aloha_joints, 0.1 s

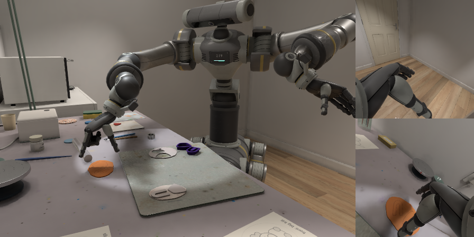R joints 112 28 -91 60 46 -70 91, 873 -240 54, 8 6 -99, 69 -72 2, 61, tips 13 -11 103, 13 88 104, 5 37 62, -9 34 56, -18 33 50. L joints 145 55 -128 109 -131 99 3, 706 396 176, 64 27 -72, 38 -93 -1, 81, tips 13 10 103, 18 -89 104, 3 -90 105, -11 -90 102, -24 -88 86. Torso joints 124. Camera 1479 192 325, -92 -30 -24, -30 95 0
[2.533, 0.954, -2.231, 1.909, -2.281, 1.723, 0.047, 1.00, 0.013, 0.010, 0.103, 0.018, -0.089, 0.104, 0.003, -0.090, 0.105, -0.011, -0.090, 0.102, -0.024, -0.088, 0.086, 1.951, 0.490, -1.589, 1.045, 0.804, -1.226, 1.582, 0.75, 0.013, -0.011, 0.103, 0.013, 0.088, 0.104, 0.005, 0.037, 0.062, -0.009, 0.034, 0.056, -0.018, 0.033, 0.050, 0.124]

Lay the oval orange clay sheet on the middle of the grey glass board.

[2.532, 0.955, -2.231, 1.909, -2.281, 1.722, 0.047, 1.00, 0.013, 0.010, 0.103, 0.018, -0.089, 0.104, 0.003, -0.089, 0.105, -0.011, -0.090, 0.102, -0.024, -0.088, 0.086, 1.960, 0.460, -1.615, 0.985, 0.781, -1.213, 1.575, 0.76, 0.013, -0.012, 0.103, 0.013, 0.089, 0.104, 0.005, 0.037, 0.062, -0.009, 0.034, 0.056, -0.018, 0.032, 0.051, 0.124]
